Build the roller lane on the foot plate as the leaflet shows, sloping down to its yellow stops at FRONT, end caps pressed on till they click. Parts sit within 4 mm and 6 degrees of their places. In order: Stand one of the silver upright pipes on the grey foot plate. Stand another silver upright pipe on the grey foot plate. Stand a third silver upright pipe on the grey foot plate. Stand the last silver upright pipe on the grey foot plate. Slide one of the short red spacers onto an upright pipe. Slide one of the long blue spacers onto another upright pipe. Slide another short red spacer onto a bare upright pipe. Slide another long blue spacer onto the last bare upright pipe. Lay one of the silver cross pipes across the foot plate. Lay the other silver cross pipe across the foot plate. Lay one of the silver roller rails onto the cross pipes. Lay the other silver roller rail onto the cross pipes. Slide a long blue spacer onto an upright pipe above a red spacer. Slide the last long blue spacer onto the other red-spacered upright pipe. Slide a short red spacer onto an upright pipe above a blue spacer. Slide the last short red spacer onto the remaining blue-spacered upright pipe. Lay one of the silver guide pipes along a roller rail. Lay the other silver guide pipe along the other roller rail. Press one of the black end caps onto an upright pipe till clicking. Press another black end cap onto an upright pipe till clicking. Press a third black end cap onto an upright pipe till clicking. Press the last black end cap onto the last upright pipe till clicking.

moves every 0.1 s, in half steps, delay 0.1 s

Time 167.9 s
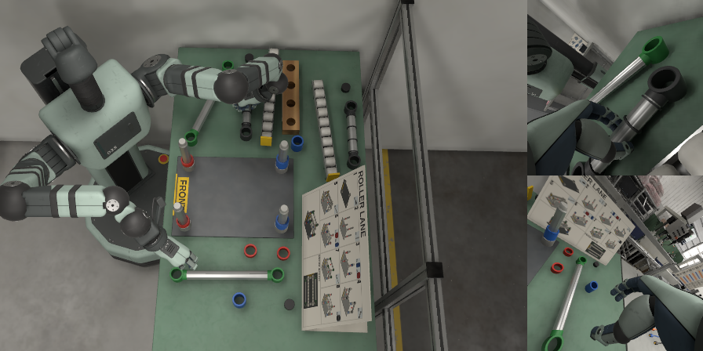C568 R454853337500600500585500448054t513506605i520573606m505572606r491534555e364797356 L494908479501600500600499498023t513479605i520444605m505444606r491466554e484817444

L498494502t502476492i499512496m499512495
L496482502i498513496m500513495r500500498
L493468495t502478493r500500498
L488454481r500500498
L475440463
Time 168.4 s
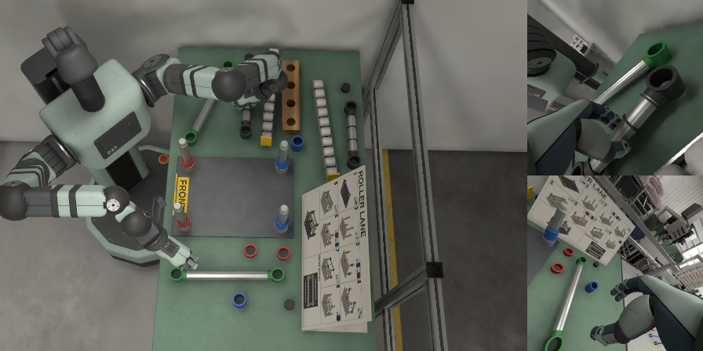C568 R454853337500600500585500448054t513506605i520573606m505572606r491534555e364797356 L493902478501600500600499498022t513478604i519444605m506444605r491466551e481812443

L463432444t502477492i499512497r500500498
L456430431
L453432425e418434506
L451434423r500499498e420436522
L451434423e426440539
